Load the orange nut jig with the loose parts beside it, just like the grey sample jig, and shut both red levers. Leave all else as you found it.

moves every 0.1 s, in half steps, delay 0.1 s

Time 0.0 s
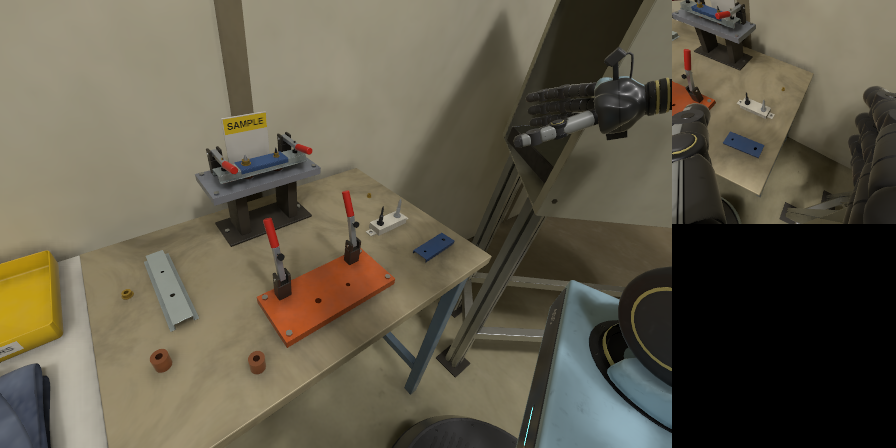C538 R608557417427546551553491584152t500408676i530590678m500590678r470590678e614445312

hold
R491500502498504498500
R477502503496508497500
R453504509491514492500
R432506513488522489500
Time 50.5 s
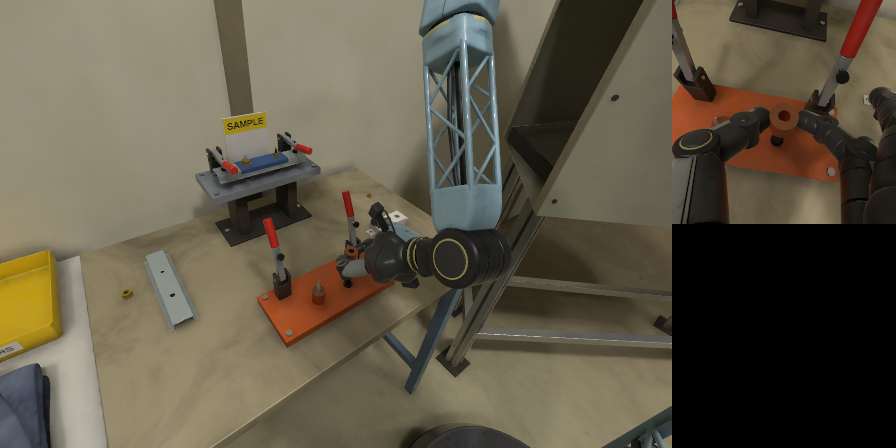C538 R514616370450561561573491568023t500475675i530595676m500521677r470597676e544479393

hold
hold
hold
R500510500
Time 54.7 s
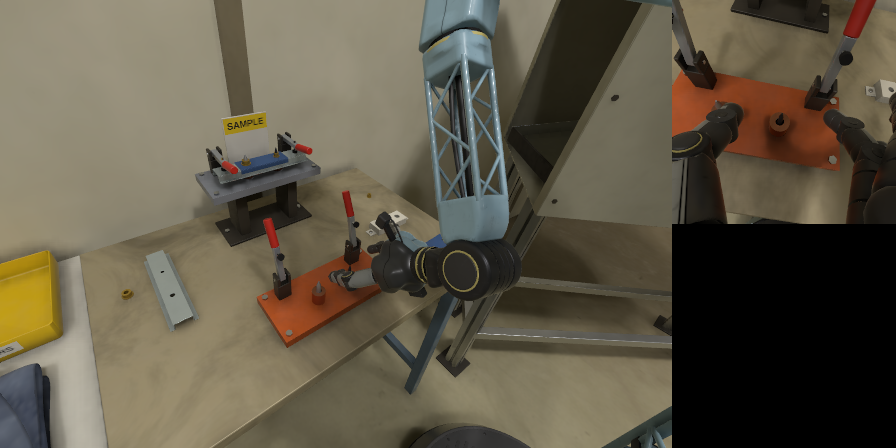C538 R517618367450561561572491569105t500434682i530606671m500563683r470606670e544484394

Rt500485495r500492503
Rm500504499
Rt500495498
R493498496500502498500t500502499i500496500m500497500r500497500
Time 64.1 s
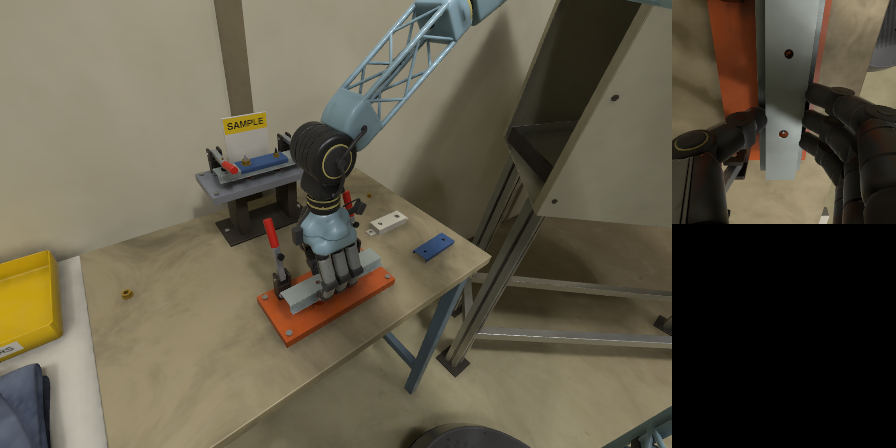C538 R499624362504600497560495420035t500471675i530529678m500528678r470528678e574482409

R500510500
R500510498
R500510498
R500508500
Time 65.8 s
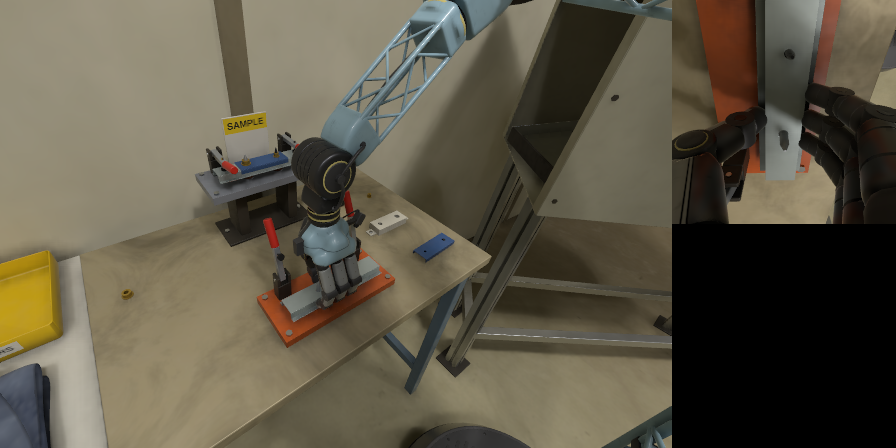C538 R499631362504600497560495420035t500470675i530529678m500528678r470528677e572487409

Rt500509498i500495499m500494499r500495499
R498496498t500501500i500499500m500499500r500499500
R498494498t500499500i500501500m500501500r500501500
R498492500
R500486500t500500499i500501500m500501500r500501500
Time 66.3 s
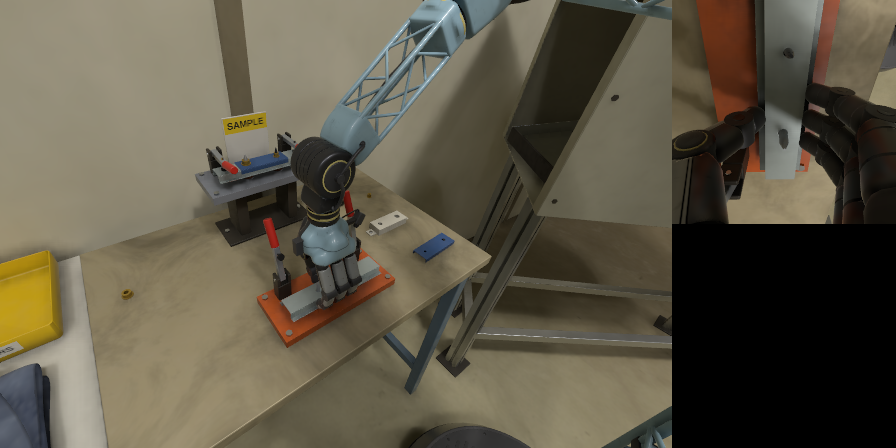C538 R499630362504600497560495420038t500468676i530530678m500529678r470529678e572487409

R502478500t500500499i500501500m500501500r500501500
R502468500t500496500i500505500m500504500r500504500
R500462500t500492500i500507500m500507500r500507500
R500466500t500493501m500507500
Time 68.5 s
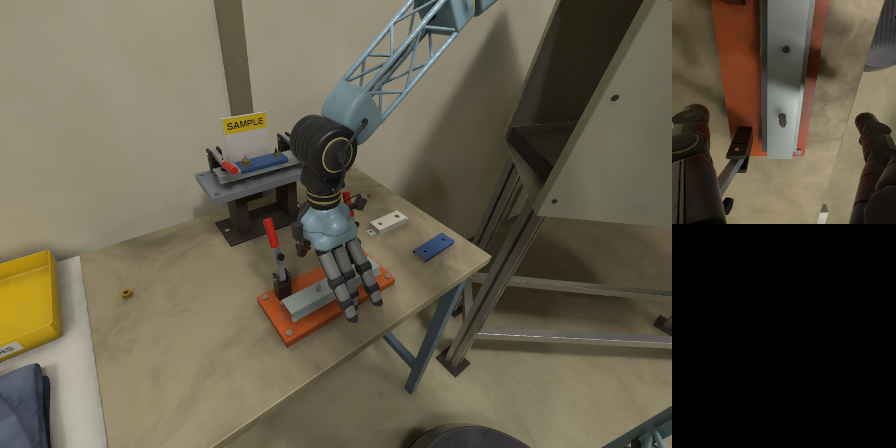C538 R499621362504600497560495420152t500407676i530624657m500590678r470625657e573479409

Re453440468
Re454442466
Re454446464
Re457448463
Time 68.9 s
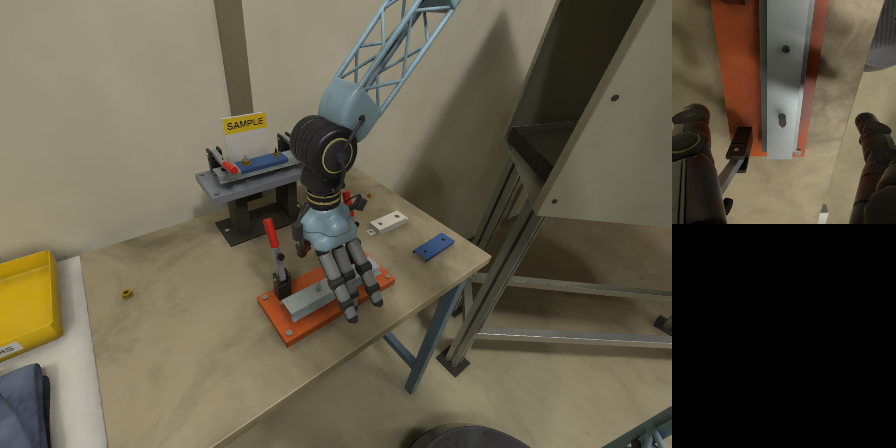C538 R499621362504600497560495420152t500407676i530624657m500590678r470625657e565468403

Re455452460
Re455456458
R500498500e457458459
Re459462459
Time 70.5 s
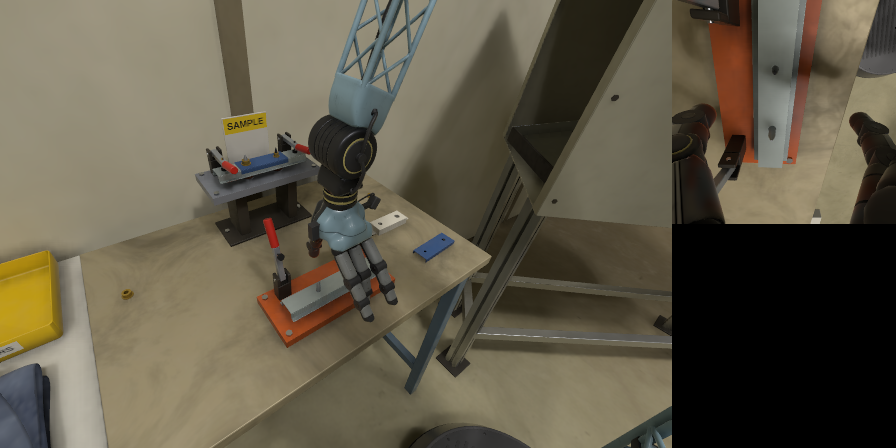C538 R508621363502600499562498422144t500415677i530624657m500582678r470625657e547447384

R579494512505492503500t500508499m500490499e499464477
R574496515506494501500t500507500m500490500e530486514
R582500527504494503500t500507500m500489500
R594504540504496503500t500507500m500489500
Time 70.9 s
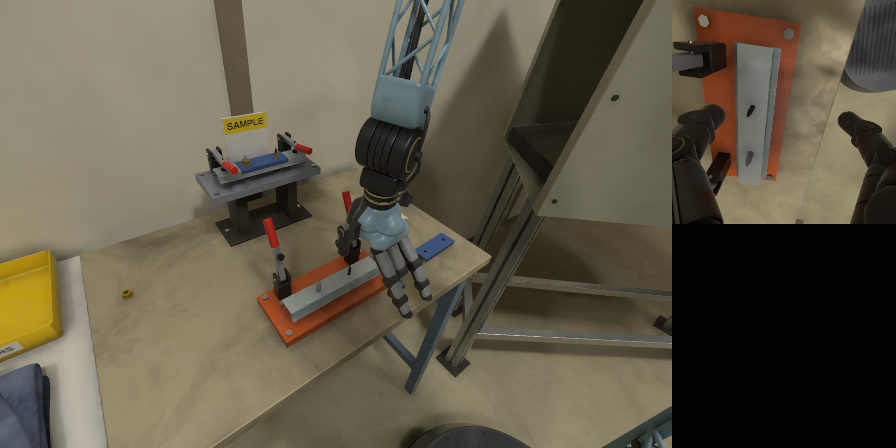C538 R523620365499600504566503425121t500425676i530624657m500569678r470625657e548439380

R595508552t500507500m500489500
R590514561t500508500m500489500
R582518570498500500500t500508499m500489500
R579520573498502500500t500509499m500488498
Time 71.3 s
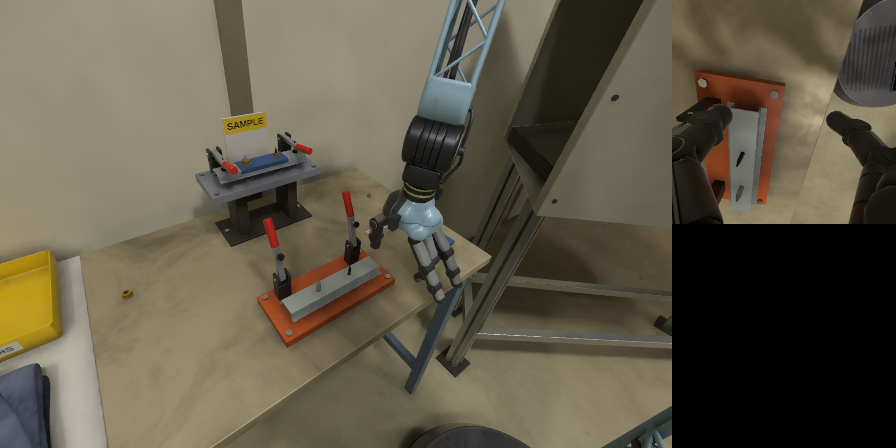C538 R542622376498600504568504426099t500433676i530624657m500556678r470625657e565441392

R576520577498502500500t500509499m500488493
R574520576496504497500t500509500m500488488
R572522578496504497500t500509500m500494492
R569526580498504498500t500509500m500496492
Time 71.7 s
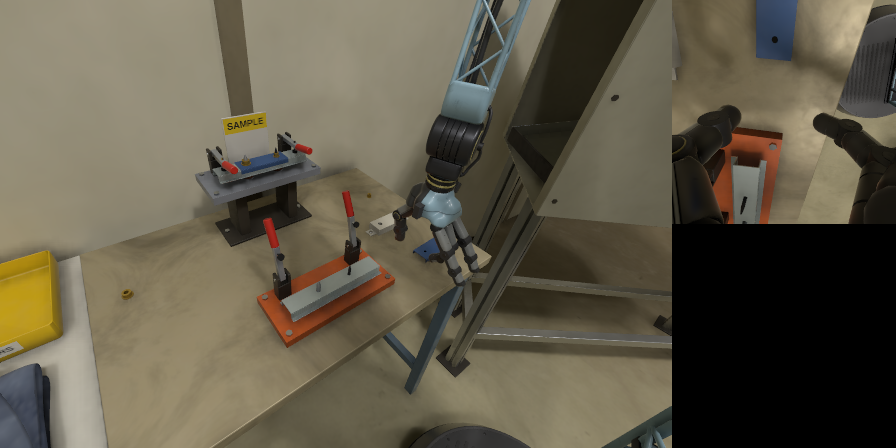C538 R557626391499600502566502425073t500443676i530624657m500539669r470625657e576443398

R570530578498504498500t500510497m500497494
R567534573496504497500t500511491
R555534560496504497500t500512487
R541532547t500510491i500500501m500497499
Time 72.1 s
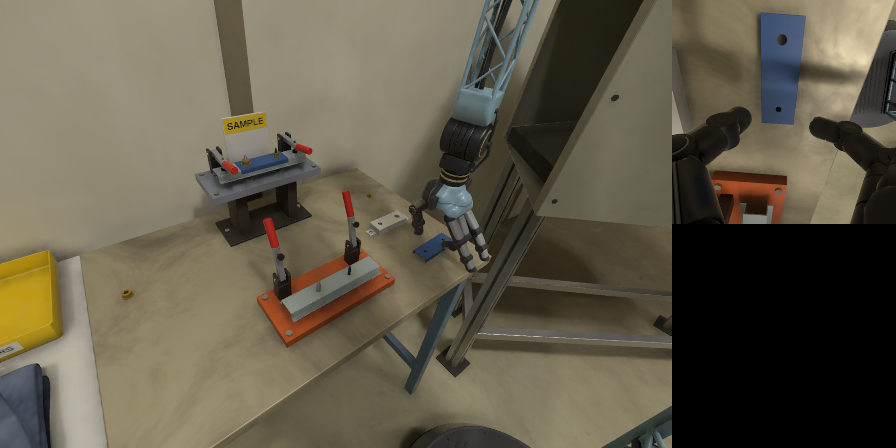C538 R571632407500600500564499423057t500455671i530624657m500536662r470625657e577447400

R527530528t500507500i500498502m500491497r500497502
R514526513t500498500i500500501m500500499r500499500
R502516502t500500495m500503500r500501499
hold
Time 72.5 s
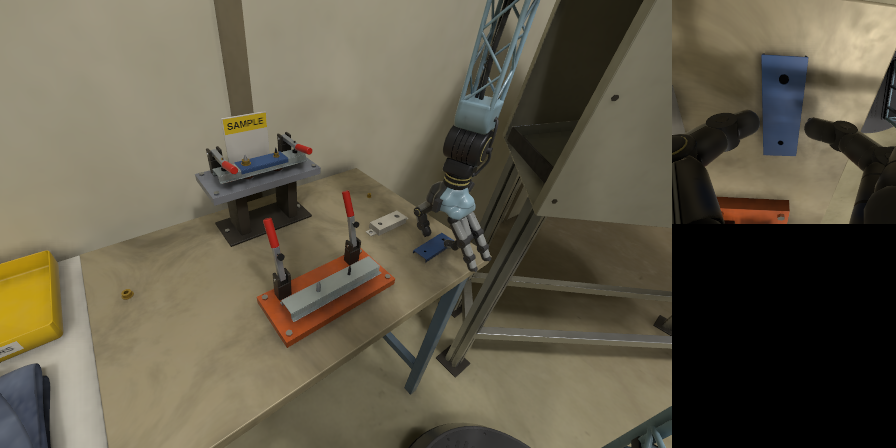C538 R575638412501600499564499423046t500463665i530624657m500532660r470623658e577453403

hold
Rt500499499
hold
R498506500e498506498
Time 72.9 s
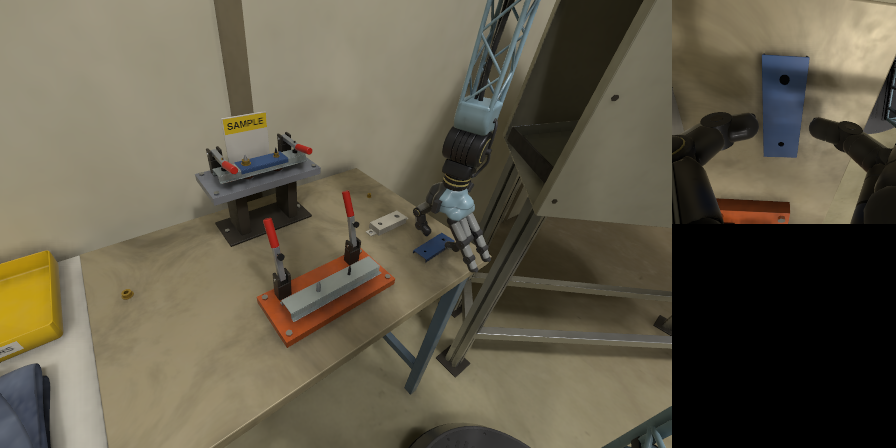C538 R575638412501600499564499423049t500463659i530625657m500535661r470625657e578454404

R498518498e505522505
R499528496e508528510
R498530498500502500500e513530515
R498528498
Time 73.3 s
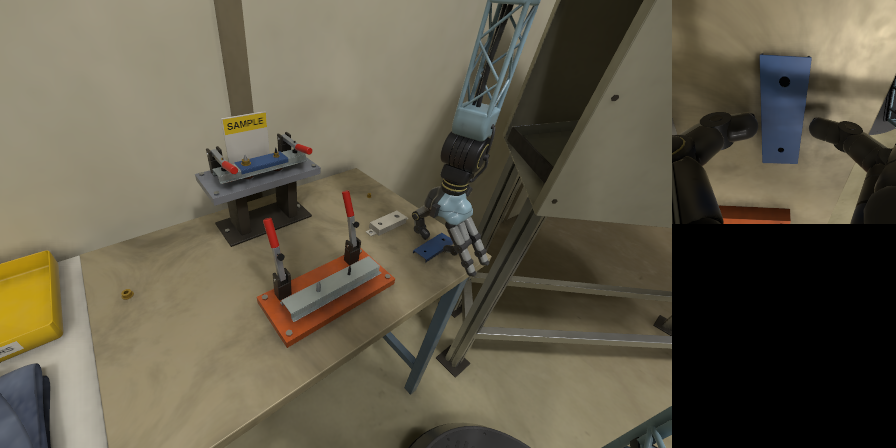C538 R575642412501600500564499423050t500462659i530625657m500535661r470625657e578457404

R498520500
R500512502
R502506500
Rm500500501
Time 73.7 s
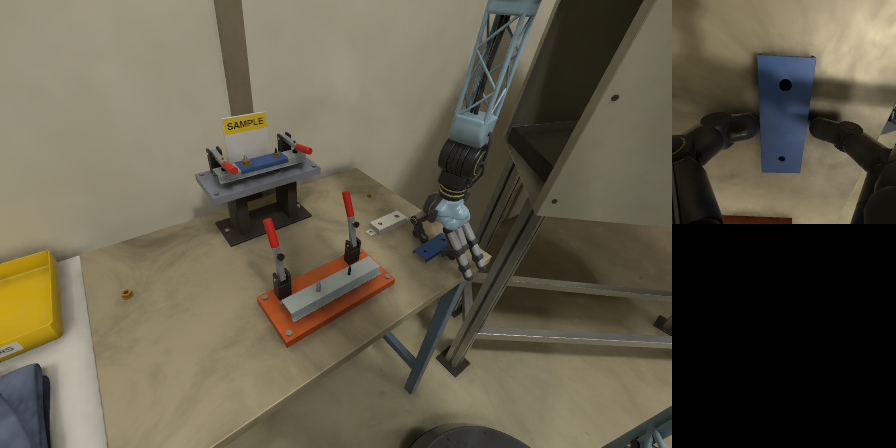C538 R575645412501600499563499422049t500463659i530625657m500536661r470625657e580461406

hold
hold
R502506500t500503499m500496499
R502510500t500505499m500495499
R500512500
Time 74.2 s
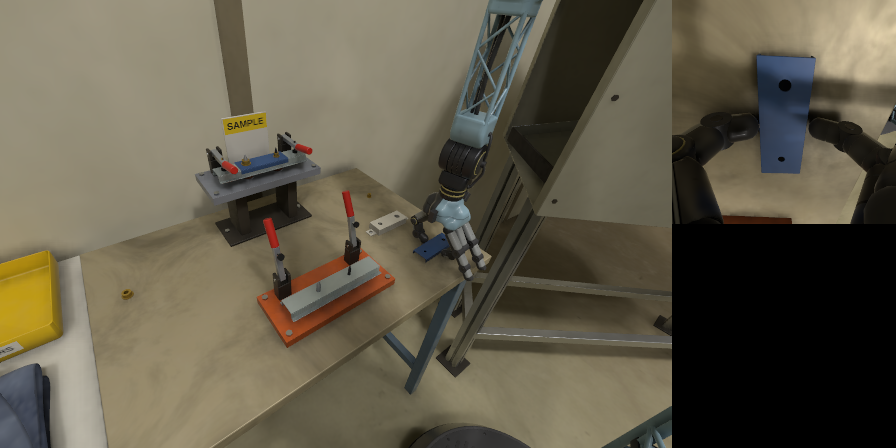C538 R575645412501600499563499422047t500464658i530625657m500534660r470625657e580461406

R500512498t500498501m500495501
R500512498t500503500m500498500r500499501
R500514498t500506500i500496504m500495499r500495504
R500516498t500509499i500493506m500492498r500493506
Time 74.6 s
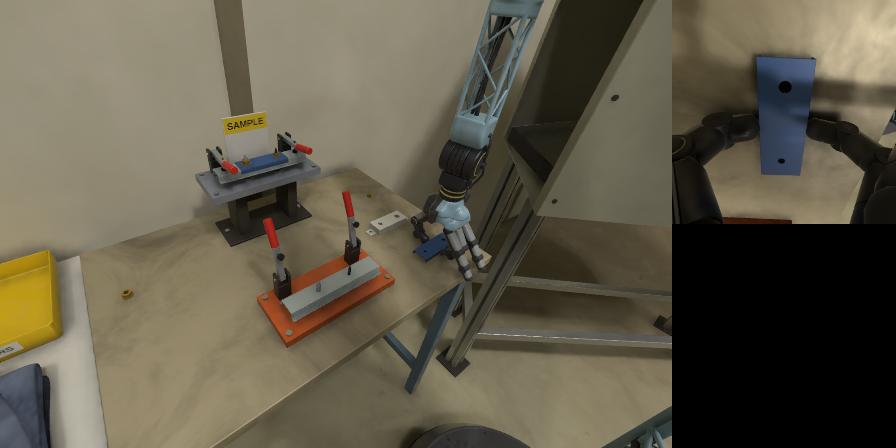C538 R575646412501600500563499422043t500465657i530625657m500531659r470625657e581462407

Ri500493506m500491498r500493506
R503516496i500492506r500492506
Ri500492506r500492506
Rr500492506
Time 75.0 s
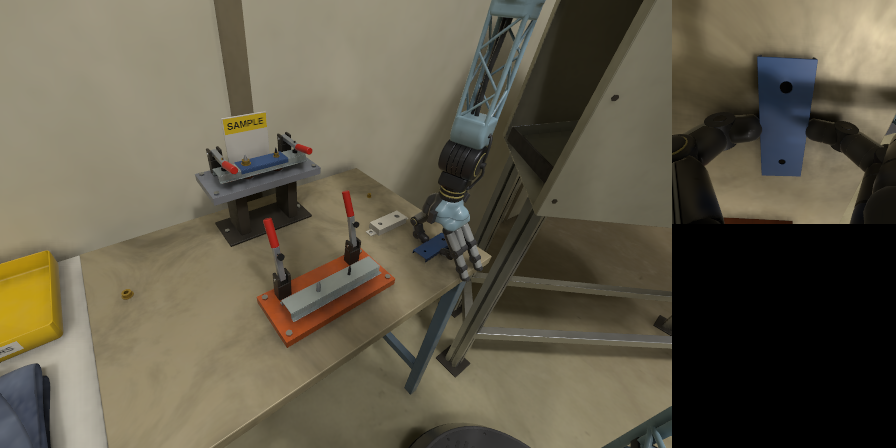C538 R575646412500600500563500422040t500467656i530619662m500530658r470618663e582462407

hold
hold
R501498496498498500500
R496482491498494500500i500492506r500492506
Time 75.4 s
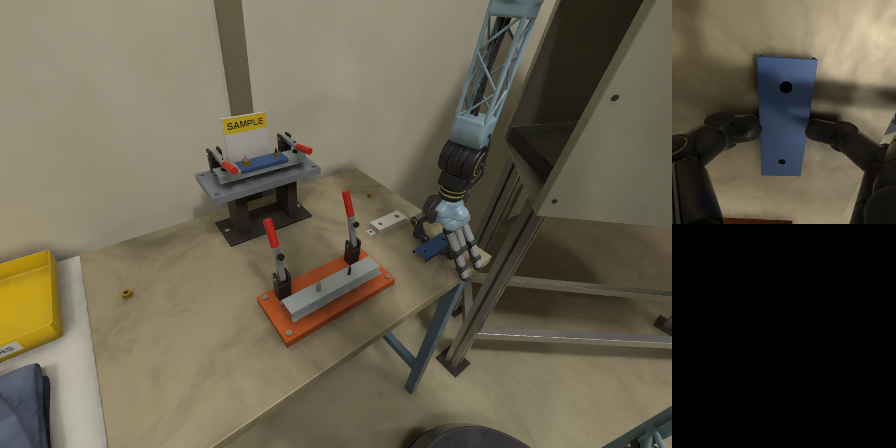C538 R575646412501600500563499422040t500467656i530618662m500530658r470617663e581462407

R480466478500474500500i500492506r500492506
R464456458500454500500i500492505r500492505
R453456441500438498500i500492505r500495503
R446460436498432498500i500493504r500498501
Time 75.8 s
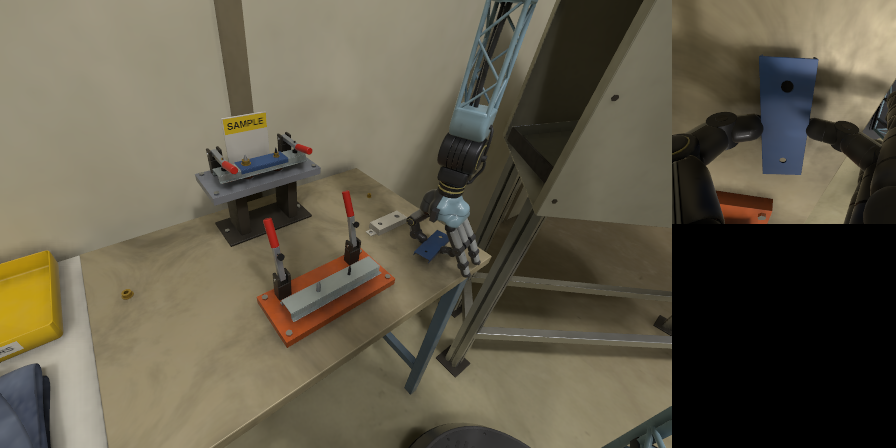C538 R570639406501600499578499438040t500468658i530608670m500531659r470607671e578456404

R444464433498430498500i500493504r500496502
R444468433498428498500
R444472433500428498500i500495502r500496502
R444472435500428498500r500496502
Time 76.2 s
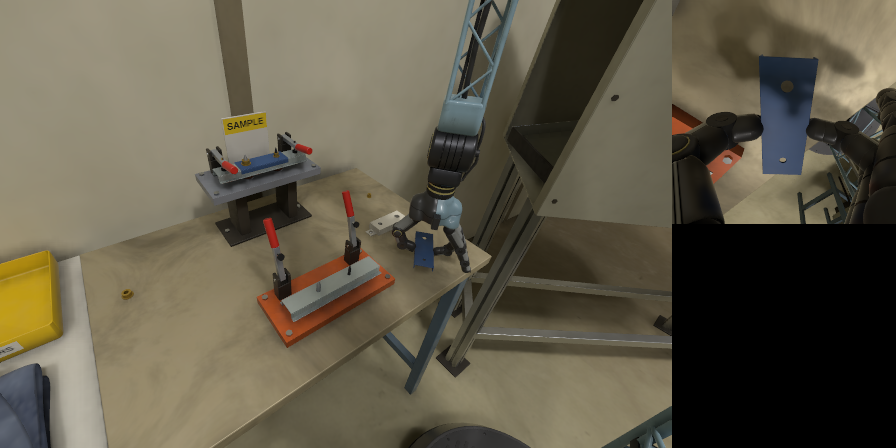C538 R559632392502600500599498484040t500468658i530601674m500531660r470603673e565449395

R443474437500430498500i500497501r500496502
R443474437500430498500i500496502r500496502
R443476439500430498500
R443476439500430498500
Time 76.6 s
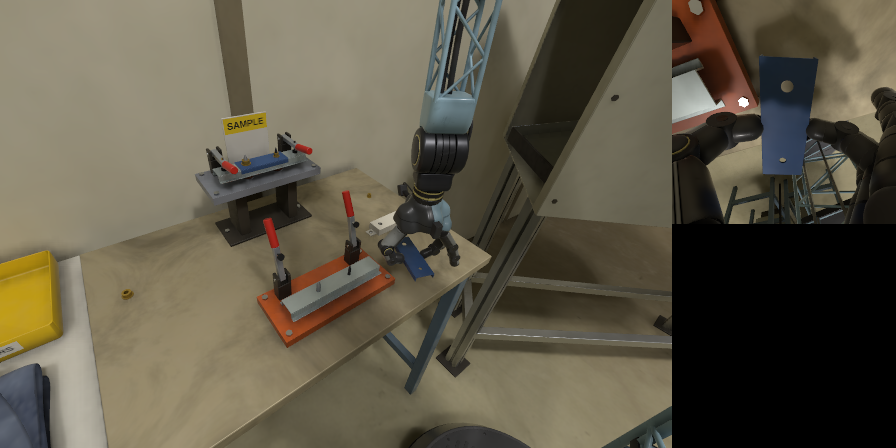C538 R548627380503600502594497533040t500468658i530596676m500531660r470599675e551443384

R443476441500430498500i500499500r500498501
R442476443500430498500
R441478447500430498500
R443480450500430500500
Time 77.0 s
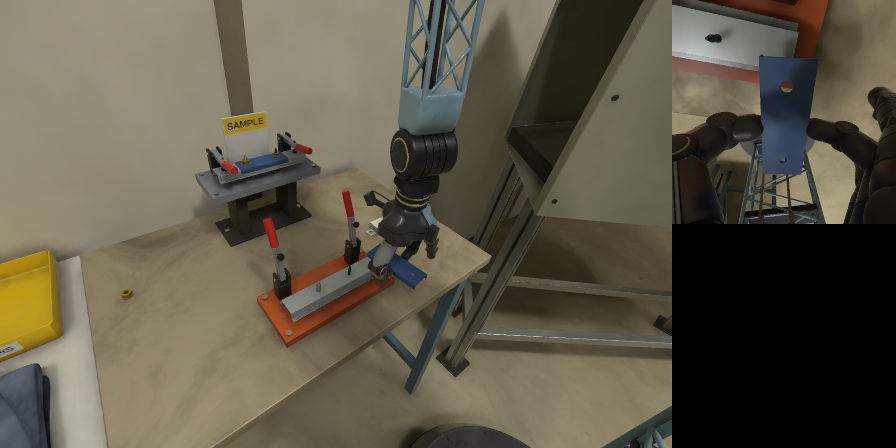C538 R537622368502600504567495574040t500468658i530594676m500531660r470597676e537439368

R442480455500428500500
R442482462500428500500
R439484469500430500500
R439488477500430500500
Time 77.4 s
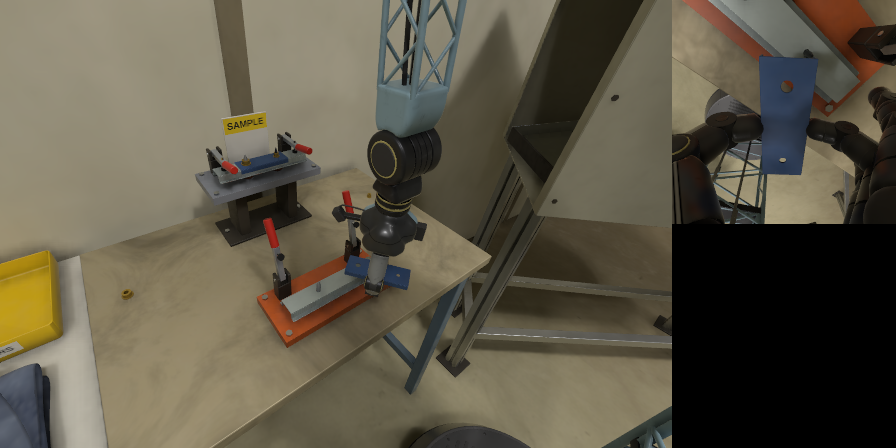C538 R525619360500600505523495597040t500468658i530594676m500531660r470597676e528435354

R438492492498430500500
R440496504498430500500
R440506523496430499500
R444516534494434499500
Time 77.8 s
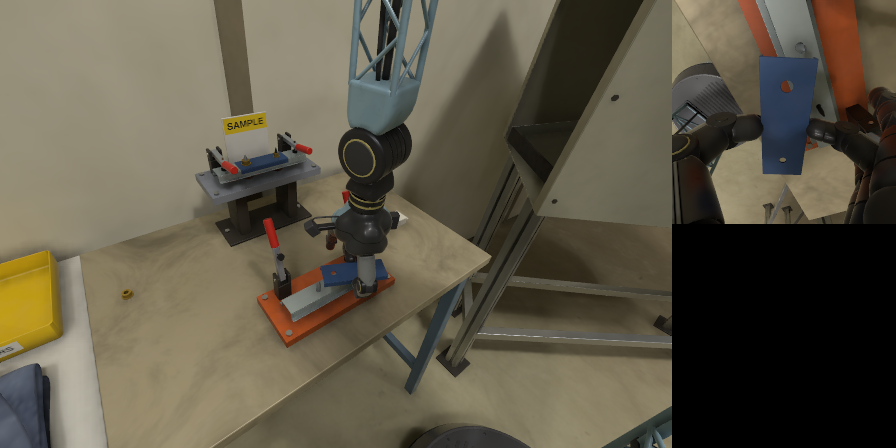C538 R513618358498600504473496596040t500468658i530594676m500531660r470597676e524434347

R456528538495446497500
R469536532496462497500
R482536517498480500500
R493530505
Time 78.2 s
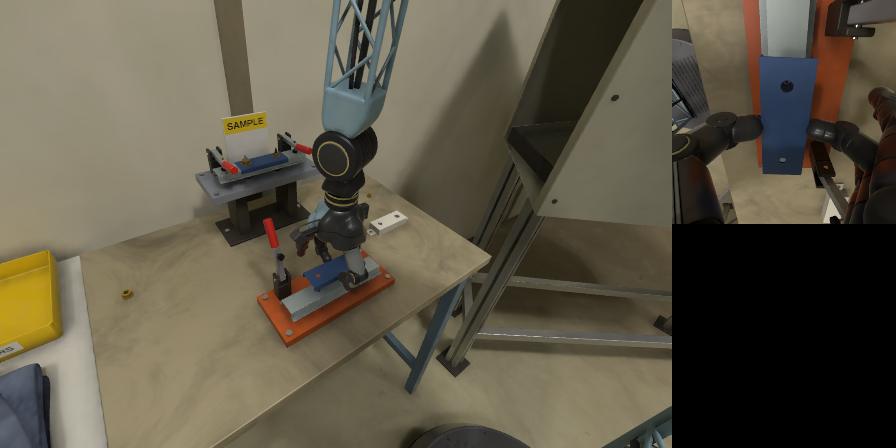C538 R504624365500600500442500581040t500468658i530594676m500531660r470597676e524440353

R500516502
hold
R500498500
hold
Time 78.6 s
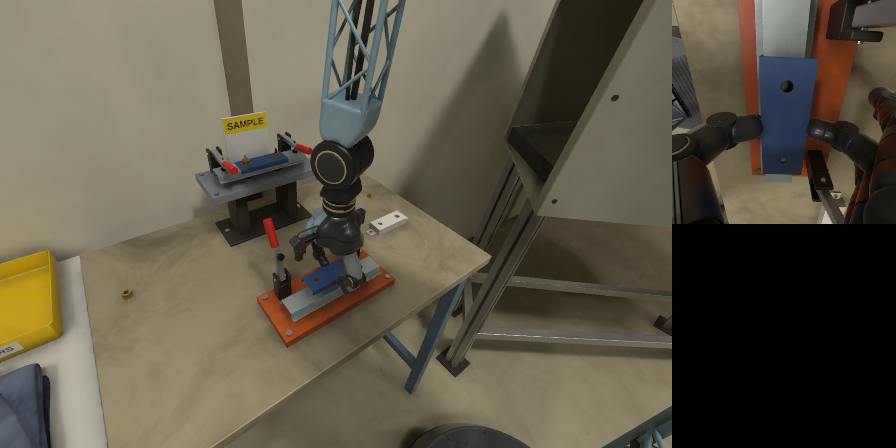C538 R504627365499600499441500581040t500468658i530594676m500531660r470597676e523444356

hold
R504500501502498500500
R508500500
R508502500
R504506499
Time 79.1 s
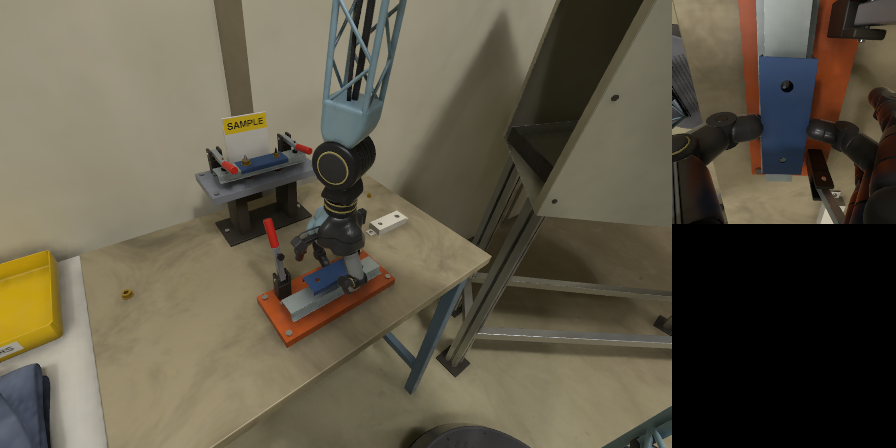C538 R505627365499600500440499580040t500468658i530594676m500531660r470597676e523444355

R502510500
R500512500
R500510500
R502510500
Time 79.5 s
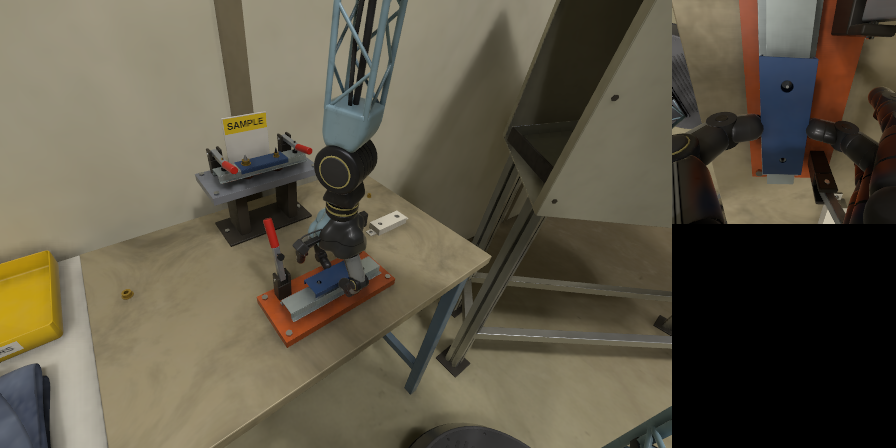C538 R505629365499600500440499580040t500468658i530594676m500531660r470597676e522446356

R502512498
R500512498
R500512500
R500510500
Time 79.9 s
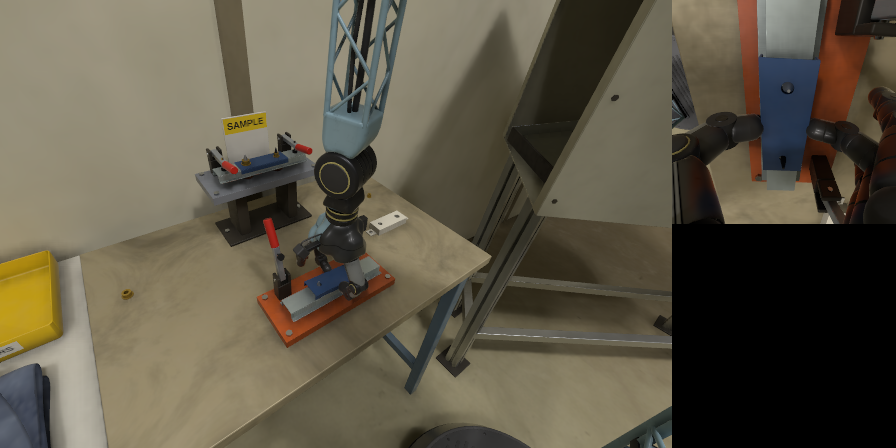C538 R505631365499600500440499580040t500468658i530594676m500532660r470597676e521448356

R502510500
R500510500
R500512500
R500512500
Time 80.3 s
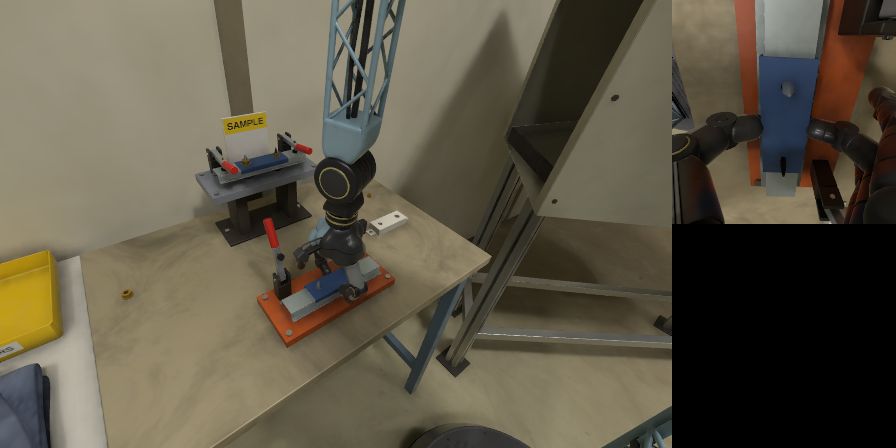C538 R505633365499600500440499580040t500468658i530594676m500532660r470597676e520450356

R500508500
R500498500
hold
hold
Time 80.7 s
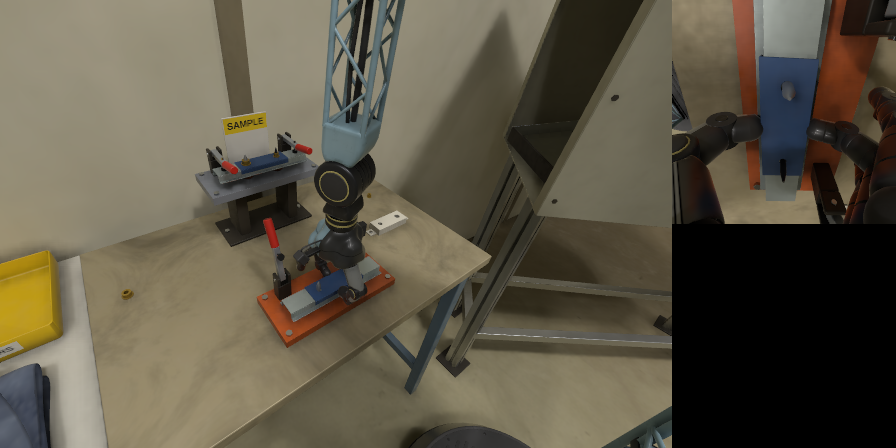C538 R505634365499600500440499580040t500468657i530594676m500531659r470597676e520451357

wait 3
Rt500504498m500493498
R502498500t500501500m500498500
R502496500t500499500m500501500
R500492500
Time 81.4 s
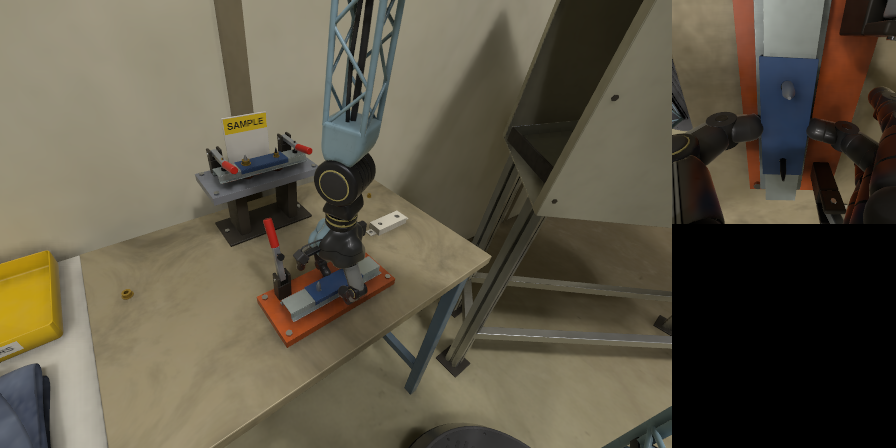C538 R505634365499600500440499580041t500468658i530594676m500532660r470597676e520451357

R500480500t500499500
R498464502t500499500m500500499
R487448503494506499500t500497500i500502499m500503502r500502499
R472440507488514498500t500496502i500515492m500502502r500515492
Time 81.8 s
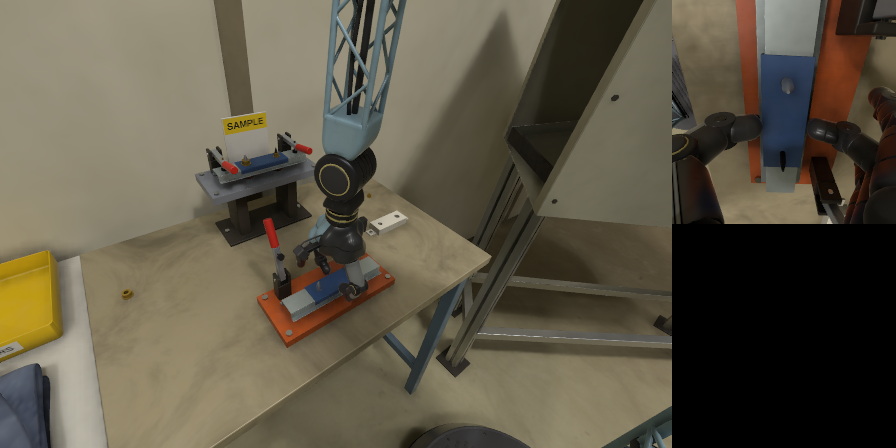C538 R505631365499600500440499580043t500466658i530594676m500533660r470597676e521447356

R448430516476524495500i500520489r500517490
R423424519468532496500t500498501i500520488r500515491
R400426518465538499500i500516489r500507495
R386440509467540501500i500511492r500514488
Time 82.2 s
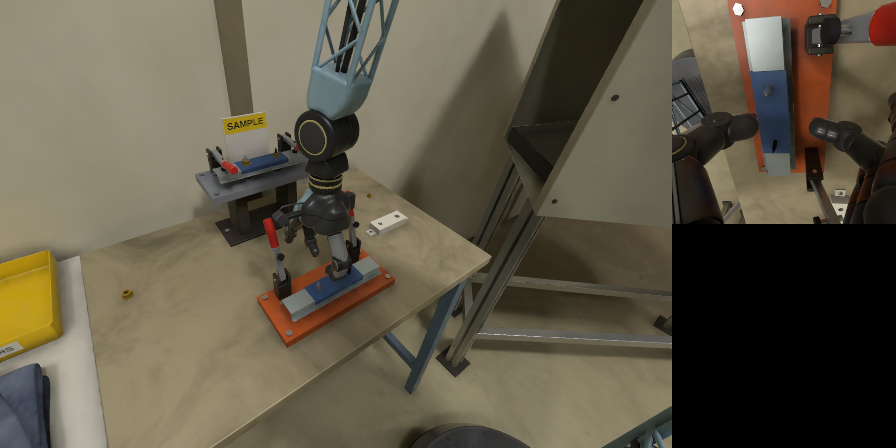C538 R496617367500599488453511588049t500463659i530613666m500535661r470611668e531440363

R374464497473538505500i500507494r500512490
R368484485480532510500
R369502479489528514500i500502498r500505496
R369514479497526516500i500504496r500504496
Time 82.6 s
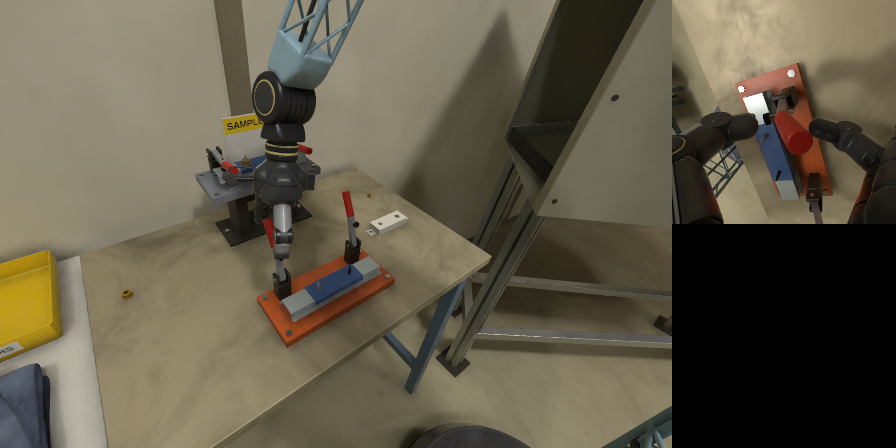C538 R471608367493595471476527593049t500463659i530622660m500535662r470621660e534444369

R369524481503524517500r500502498
R371532484509522518500
R372536486512522521500
R374540489514522521500i500503497
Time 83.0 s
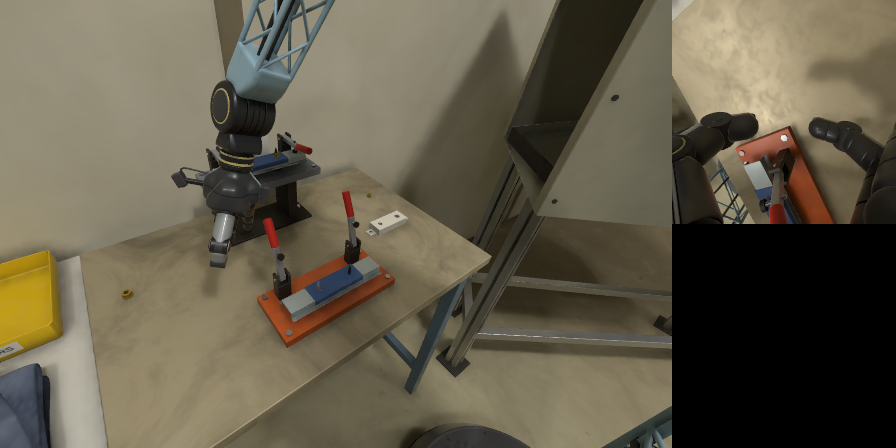C538 R445612363479594473488525596049t500463659i530622660m500535662r470624657e525454365

R373544490518520522500
R375548493520520522500
R377552493522518523500
R379554494522518521500i500503497
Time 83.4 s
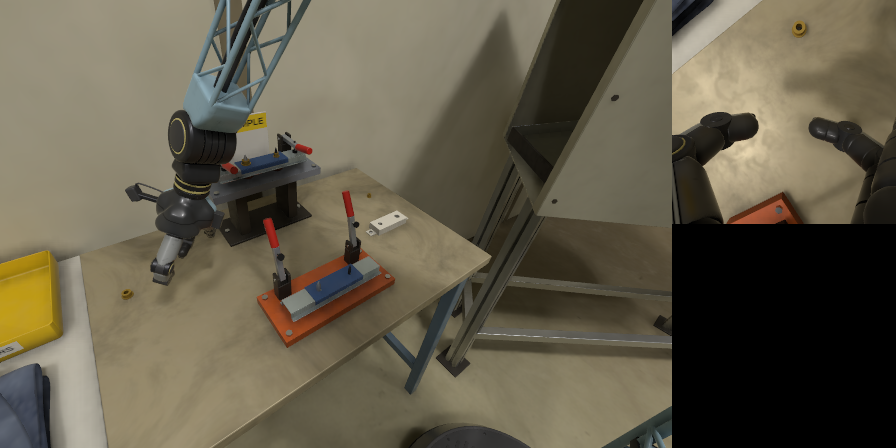C538 R420621362464592487499514599049t500463659i530621660m500535662r470624657e514466356

R387556495522516521500
R395554497523512519500
R414550501519510516500i500503497
R431542500516508511500
